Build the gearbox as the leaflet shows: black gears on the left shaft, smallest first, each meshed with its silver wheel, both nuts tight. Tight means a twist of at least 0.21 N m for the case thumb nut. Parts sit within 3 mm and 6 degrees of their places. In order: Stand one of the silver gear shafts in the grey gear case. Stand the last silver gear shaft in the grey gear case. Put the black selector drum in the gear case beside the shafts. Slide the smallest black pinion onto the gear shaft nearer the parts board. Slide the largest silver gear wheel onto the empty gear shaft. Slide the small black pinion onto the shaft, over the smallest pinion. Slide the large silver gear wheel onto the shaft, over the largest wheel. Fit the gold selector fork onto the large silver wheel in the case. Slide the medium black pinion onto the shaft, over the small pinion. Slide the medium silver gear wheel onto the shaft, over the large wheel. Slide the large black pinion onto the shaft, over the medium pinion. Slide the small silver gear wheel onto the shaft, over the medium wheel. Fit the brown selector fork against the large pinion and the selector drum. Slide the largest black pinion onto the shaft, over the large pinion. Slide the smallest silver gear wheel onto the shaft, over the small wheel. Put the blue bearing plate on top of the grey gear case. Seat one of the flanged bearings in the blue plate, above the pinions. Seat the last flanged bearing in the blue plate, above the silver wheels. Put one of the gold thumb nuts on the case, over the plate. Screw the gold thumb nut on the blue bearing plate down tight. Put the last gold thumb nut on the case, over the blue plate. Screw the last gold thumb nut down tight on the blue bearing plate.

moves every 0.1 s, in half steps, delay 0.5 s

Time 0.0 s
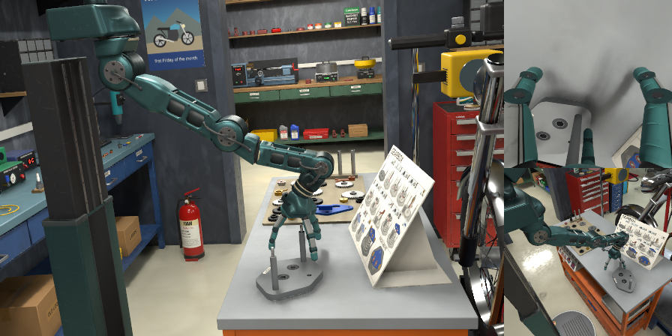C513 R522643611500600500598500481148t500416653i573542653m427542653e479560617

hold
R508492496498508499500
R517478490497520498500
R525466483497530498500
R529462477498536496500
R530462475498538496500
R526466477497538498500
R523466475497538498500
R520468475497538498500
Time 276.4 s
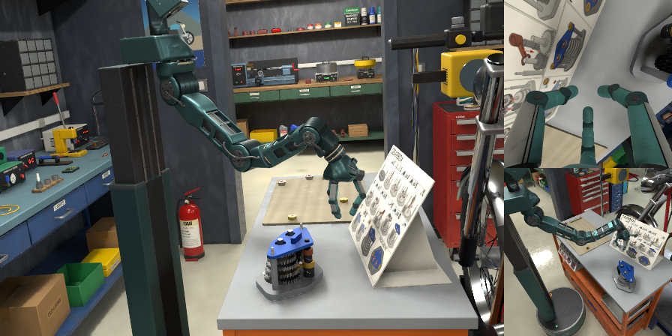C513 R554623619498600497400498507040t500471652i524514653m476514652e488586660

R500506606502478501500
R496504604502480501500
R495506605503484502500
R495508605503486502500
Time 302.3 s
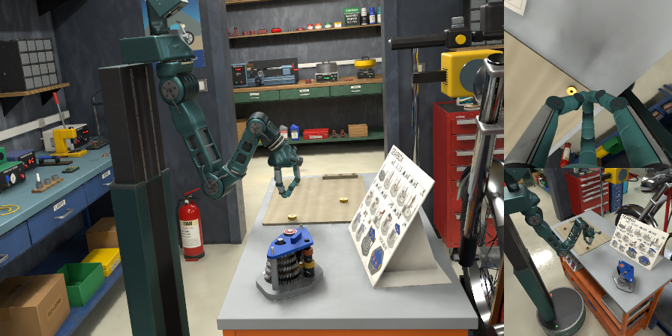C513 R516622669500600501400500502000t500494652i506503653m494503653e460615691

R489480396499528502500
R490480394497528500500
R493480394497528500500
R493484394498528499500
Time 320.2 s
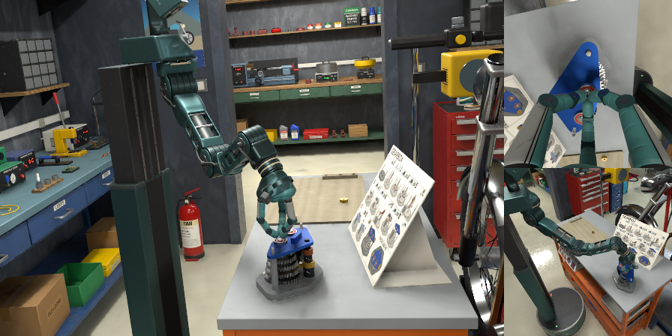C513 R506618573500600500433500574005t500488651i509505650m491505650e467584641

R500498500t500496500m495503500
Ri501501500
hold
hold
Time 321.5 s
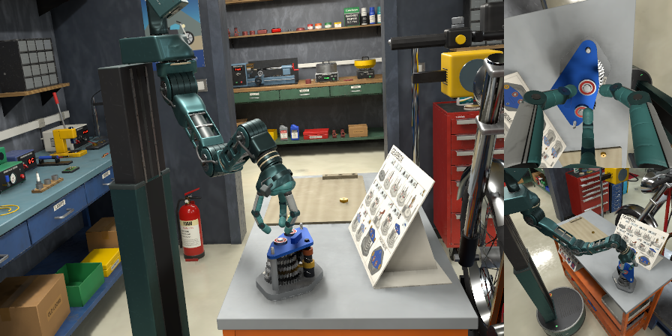C513 R506613575500600500432500573041t500471652i525515652m475515652e467584641

R516518601503478500500
R517522602503478500500
R516526603502476501500
R515530602502476501500
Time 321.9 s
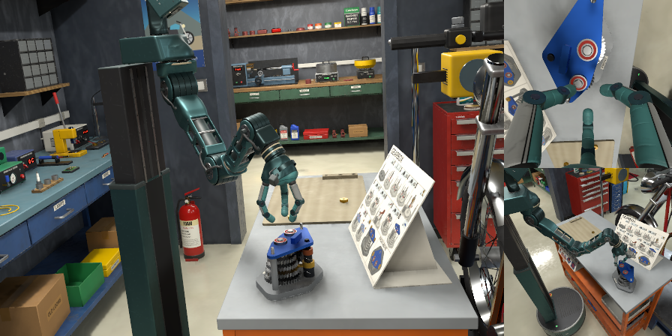C513 R510613593500600499424500565044t500470652i527515652m474515652e468593651

R513532601502476501500
R510532601502476501500
R510532601503476500500
R509532600503476500500
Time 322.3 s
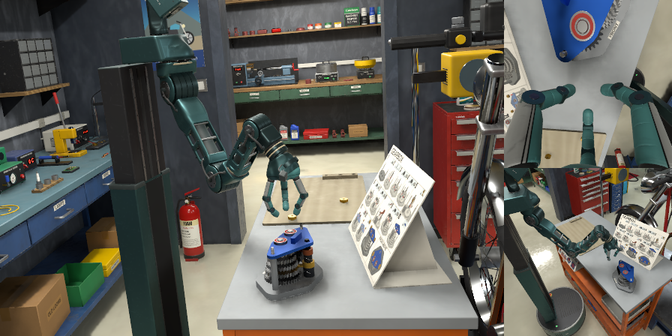C513 R513617615500600500415500552046t500469652i527516652m473516652e467603663

R507532599500476500500
R507534599500476500500
R509532600503476500500
R509532600503476500500
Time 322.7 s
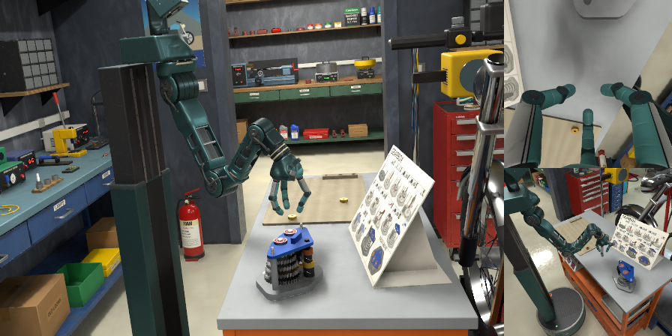C513 R516623637499600500407500536046t500469652i527516652m473516652e464610677

R509530600501476498500
R508528590500478500500
R509524576502480501500
R507520555503486500500
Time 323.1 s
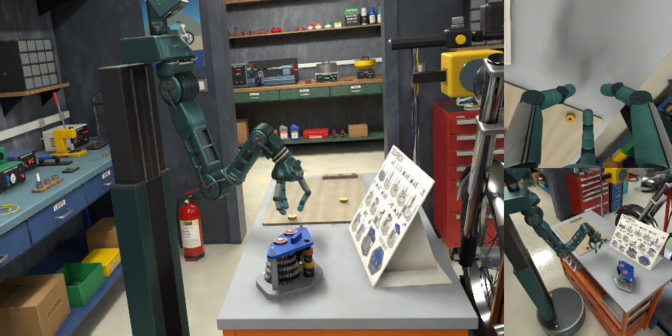C513 R518630659500600499402500518046t500469652i527516652m473516652e458615689

R505514534501490498500
R501506516
R499502504
hold
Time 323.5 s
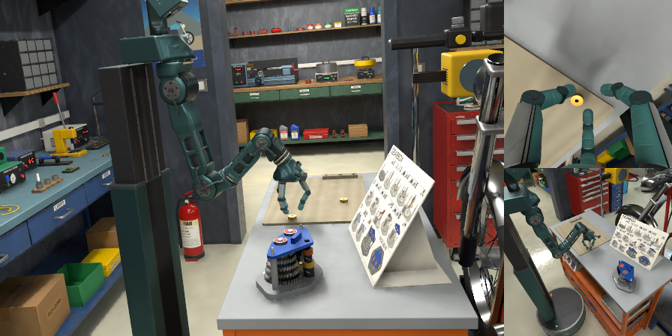C513 R520637680500600499400500500046t500469652i527516652m473516652e452618698

hold
R500516500
R498532499
R497536498
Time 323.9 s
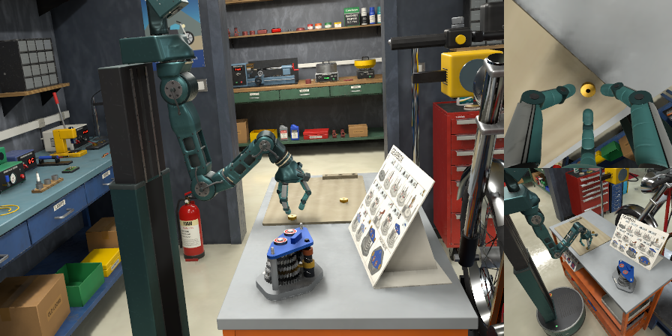C513 R521640688500600499400500492046t500469652i527516652m473516652e450618700

R498528499
R498516499
hold
hold
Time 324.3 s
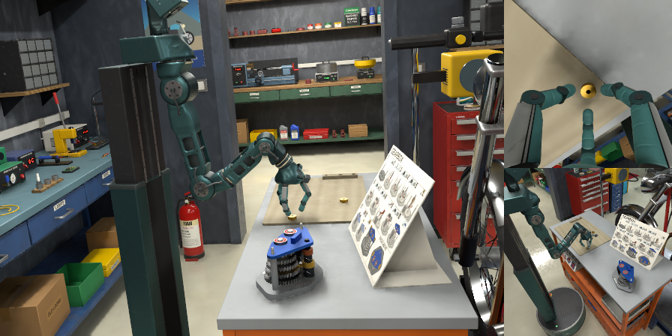C513 R521642688500600500400500492046t500469652i527516652m473516652e449619700

Rt500503500i498499500m502499500
R500500500t500508500i493496500m507496500
Rt500512500i490494500m510494500
Rt500512500i489494500m510494500
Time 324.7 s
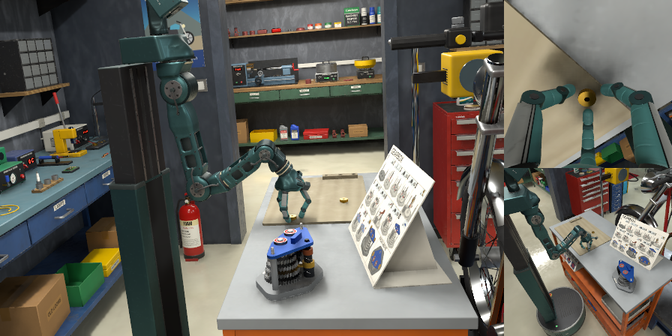C513 R520647688500600500400500492046t500469652i527516652m473516652e445619701

Rt500502499i497498499m503498499
Rt500509495i488493493m513493493
Rt500518490i478487485m523487485
Rt500523488i473485482m528484482
R500496500t500516492i481489489m520488488
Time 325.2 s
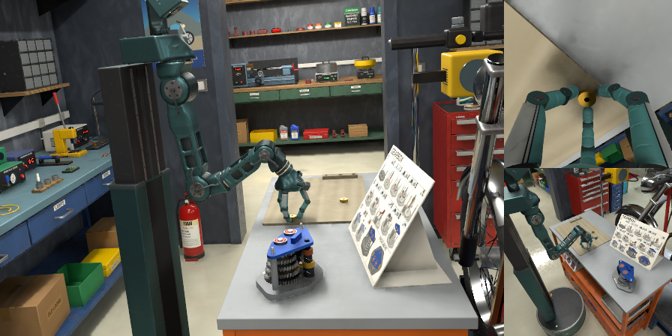C513 R520647688500600500400500492032t500476653i522513653m479512652e445619701

R502480501t500515493i483490491m519489490
R502462501m519489489
R502460501
R500466500
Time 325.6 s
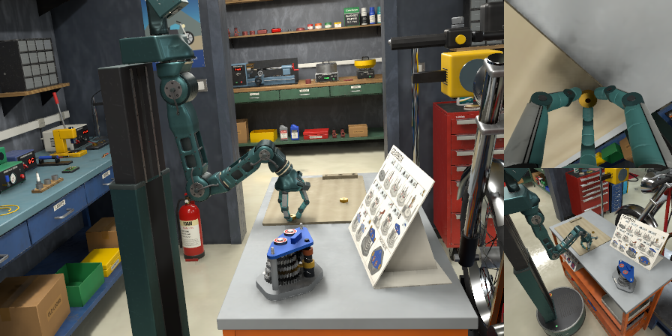C513 R520647688500600500400500492024t500480652i517510651m482510652e445619701

R501480498
hold
hold
R498492476502498501500
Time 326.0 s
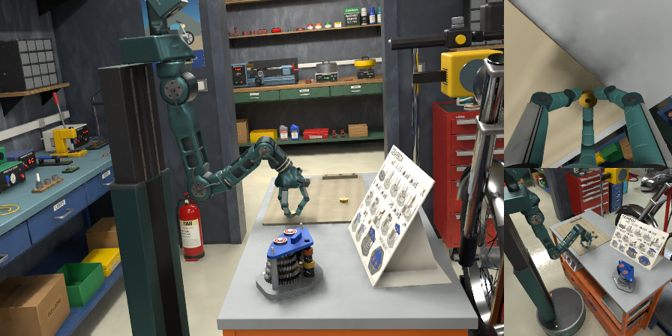C513 R520643688500600500400500493024t500480652i517510651m482510652e447619701

R498484449502496501500
R497476423500494500500
R495472405500492500500
R494470396500490500500
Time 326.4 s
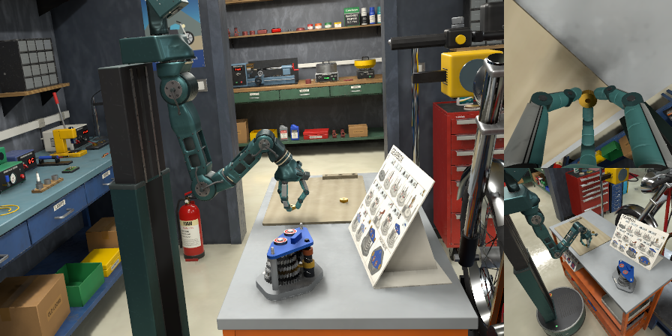C513 R521639688500600500400500492024t500480652i517510651m482510652e450618700

R492472395500490500500
R492474395499492502500
R495472395499492502500m519488489
R496472393498490499500m519488489
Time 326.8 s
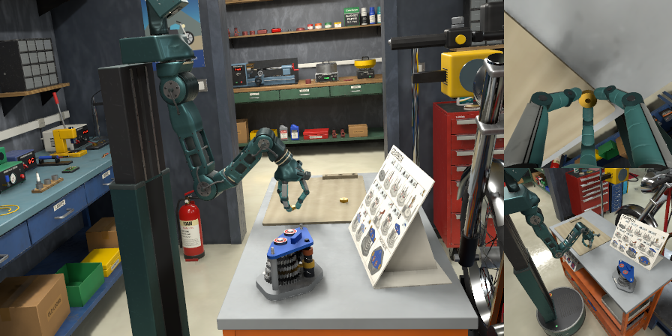C513 R520636678500600500401500490024t500480652i517510651m482510652e453617696

R497472392498490499500m519488489
R495470395500492500500m519488489
R495468398500494500500t500516492i482489490m520487488
R495472398499494502500t500515493i483490491m518487489
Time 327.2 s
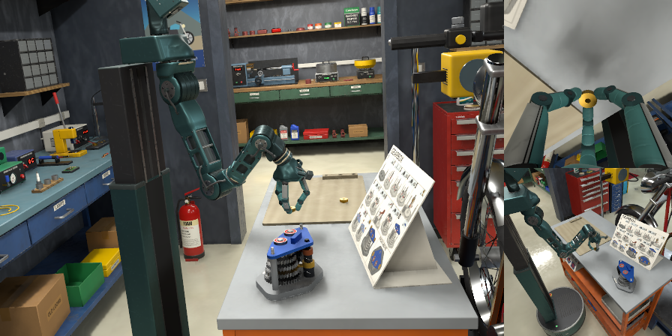C513 R518630656499600501401500483024t500480652i517510651m482510652e461614684

R497474396497492500500t500516492i482489490m520487488
R493476404498490499500m520487488
R490476416498490499500t500519491i479488488m522485486
R489480440498492499500t500521489i477486485m525484483
